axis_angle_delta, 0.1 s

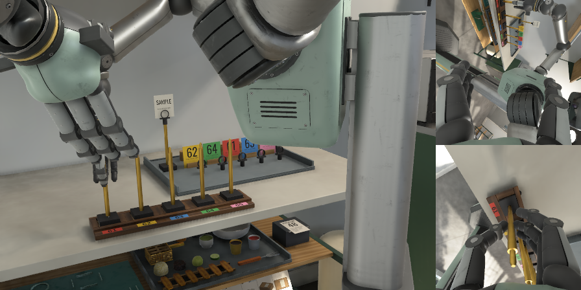R 551 -117 141, 0 0 -100, 44 -90 0, 7, tips 0 -9 144, 23 22 146, 0 16 145, -23 22 146. L 206 367 450, 11 -88 -47, 24 -44 87, 126, tips 0 76 145, 23 -74 147, 0 -74 147, -23 -74 147. Base. Camera -89 827 527, 32 -91 -27, -95 -32 -3

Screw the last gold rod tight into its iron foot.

right position: 0.1 0.1 -0.1; rotation: 0.00 0.00 -1.00 26.5; gripper: 0.0; thumb: 0.0 1.1 -0.6; index: 0.0 -0.1 0.0; middle: 0.0 -1.2 -0.4; ring: 0.0 -0.1 0.0
left position: 0.0 0.0 0.0; rotation: 0.99 0.06 0.10 0.1; index: 0.0 0.0 0.0; middle: 0.0 0.0 0.0; ring: 0.0 0.0 0.0
base: 0.0 0.0 0.0
